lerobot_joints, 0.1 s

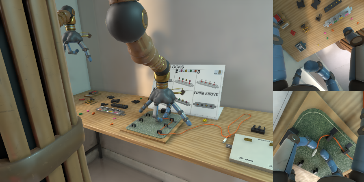R joints 8 -1 -7 71 2 -69 -163, 496 -234 14, 1 3 -100, -95 31 0, 20, tips 0 -20 163, 146 0 158, 0 20 163, -146 0 158. L joints 8 9 4 106 -1 -115 78, 577 341 344, 0 0 -100, 0 -100 0, 195, tips 0 110 179, 144 0 159, 0 -110 179, 26 0 114. Torso joints 726. Base. Camera -325 -431 419, 89 36 -27, 36 -93 -8
{"right_j1.pos": 7.5, "right_j2.pos": -0.9, "right_j3.pos": -7.2, "right_j4.pos": 71.2, "right_j5.pos": 1.7, "right_j6.pos": -69.4, "right_j7.pos": -163.0, "right_grip.pos": 10, "right_thumb_x.pos": 0.0, "right_thumb_y.pos": -20.0, "right_thumb_z.pos": 163.0, "right_index_x.pos": 145.7, "right_index_y.pos": -0.2, "right_index_z.pos": 157.5, "right_middle_x.pos": 0.4, "right_middle_y.pos": 19.9, "right_middle_z.pos": 162.9, "right_ring_x.pos": -145.8, "right_ring_y.pos": 0.0, "right_ring_z.pos": 157.6, "left_j1.pos": 8.1, "left_j2.pos": 9.4, "left_j3.pos": 3.8, "left_j4.pos": 106.0, "left_j5.pos": -0.6, "left_j6.pos": -115.3, "left_j7.pos": 77.9, "left_grip.pos": 100, "left_thumb_x.pos": 0.0, "left_thumb_y.pos": 110.0, "left_thumb_z.pos": 178.8, "left_index_x.pos": 144.4, "left_index_y.pos": 0.0, "left_index_z.pos": 159.1, "left_middle_x.pos": 0.0, "left_middle_y.pos": -109.9, "left_middle_z.pos": 178.8, "left_ring_x.pos": 26.0, "left_ring_y.pos": 0.0, "left_ring_z.pos": 113.9, "t1.pos": 725.5, "forward.pos": 0.0, "left.pos": 0.0, "turn_left.pos": 0.0}

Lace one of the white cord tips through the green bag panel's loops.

{"right_j1.pos": 7.5, "right_j2.pos": -0.6, "right_j3.pos": -7.2, "right_j4.pos": 70.9, "right_j5.pos": 2.5, "right_j6.pos": -69.5, "right_j7.pos": -164.2, "right_grip.pos": 13, "right_thumb_x.pos": 0.0, "right_thumb_y.pos": -21.1, "right_thumb_z.pos": 163.8, "right_index_x.pos": 145.8, "right_index_y.pos": -0.2, "right_index_z.pos": 157.5, "right_middle_x.pos": 0.2, "right_middle_y.pos": 23.0, "right_middle_z.pos": 164.7, "right_ring_x.pos": -145.9, "right_ring_y.pos": 0.0, "right_ring_z.pos": 158.1, "left_j1.pos": 8.1, "left_j2.pos": 9.4, "left_j3.pos": 3.8, "left_j4.pos": 106.0, "left_j5.pos": -0.6, "left_j6.pos": -115.3, "left_j7.pos": 77.9, "left_grip.pos": 100, "left_thumb_x.pos": 0.0, "left_thumb_y.pos": 109.8, "left_thumb_z.pos": 178.8, "left_index_x.pos": 146.4, "left_index_y.pos": 0.0, "left_index_z.pos": 157.6, "left_middle_x.pos": 0.0, "left_middle_y.pos": -109.9, "left_middle_z.pos": 178.8, "left_ring_x.pos": 26.1, "left_ring_y.pos": 0.0, "left_ring_z.pos": 113.6, "t1.pos": 725.4, "forward.pos": 0.0, "left.pos": 0.1, "turn_left.pos": 0.0}
